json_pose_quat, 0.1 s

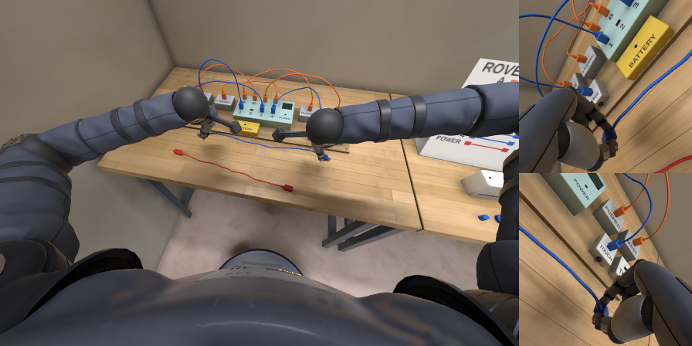R 470 -159 844, -9 -30 -95, 99 -13 -6, 3, tips 15 34 124, 16 60 125, 7 45 63, -10 43 56, -22 42 51. L 521 218 849, -2 36 -93, -99 12 7, 3, tips 15 -35 123, 16 -62 125, 7 -45 64, -10 -43 57, -22 -42 52. Base. Camera 117 6 1298, 51 4 -86, 8 -100 0
{"right": {"position": [0.470, -0.159, 0.844], "rotation": [0.083, 0.740, 0.654, -0.137], "gripper": 0.003, "thumb": [0.015, 0.034, 0.124], "index": [0.016, 0.060, 0.125], "middle": [0.007, 0.045, 0.063], "ring": [-0.010, 0.043, 0.056], "little": [-0.022, 0.042, 0.051]}, "left": {"position": [0.521, 0.218, 0.849], "rotation": [0.114, -0.646, 0.741, 0.144], "gripper": 0.003, "thumb": [0.015, -0.035, 0.123], "index": [0.016, -0.062, 0.125], "middle": [0.007, -0.045, 0.064], "ring": [-0.010, -0.043, 0.057], "little": [-0.022, -0.042, 0.052]}, "base": [0.000, 0.000, 0.000]}

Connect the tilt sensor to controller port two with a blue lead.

{"right": {"position": [0.473, -0.169, 0.853], "rotation": [0.021, 0.752, 0.653, -0.088], "gripper": 0.000, "thumb": [0.017, 0.051, 0.118], "index": [0.018, 0.044, 0.119], "middle": [0.007, 0.045, 0.062], "ring": [-0.011, 0.044, 0.055], "little": [-0.022, 0.042, 0.050]}, "left": {"position": [0.525, 0.202, 0.861], "rotation": [0.051, -0.656, 0.746, 0.105], "gripper": 0.001, "thumb": [0.016, -0.041, 0.123], "index": [0.017, -0.055, 0.124], "ring": [-0.010, -0.043, 0.056]}}
